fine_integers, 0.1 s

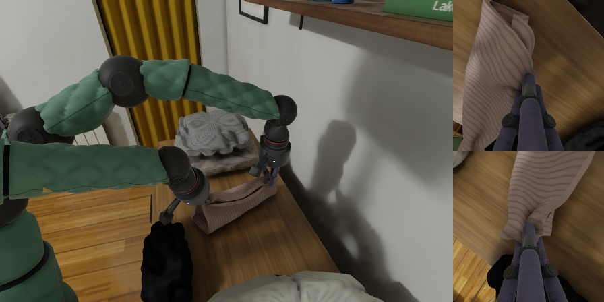R 322 512 137, -9 45 -89, 94 33 7, 8. L 452 675 138, -5 4 -100, 94 35 -4, 7. Camera 632 164 645, -44 67 -59, 85 53 -3
32226,51234,13663,-15709,-22694,-4637,775,45203,67548,13810,-17603,-25216,-20,670

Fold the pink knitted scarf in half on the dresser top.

34395,49070,10782,-16238,-23358,-4114,401,47532,65383,10900,-17801,-25348,-4,445
